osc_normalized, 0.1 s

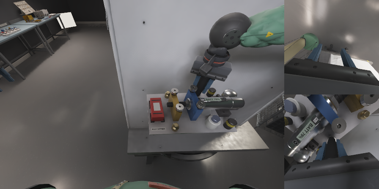R 472 -231 537, 0 0 -100, 46 89 0, 30. L 528 638 509, 0 0 -100, 100 6 0, 62. Base. Head 0 46. Camera 143 2 845, 69 0 -72, 0 -100 0

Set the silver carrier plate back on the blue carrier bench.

[-0.001, 0.002, -0.001, 0.000, 0.000, 0.000, 0.99, 0.002, 0.002, -0.002, 0.000, 0.000, 0.000, -0.12, -0.035, -0.013, -0.021, 0.000, 0.000]
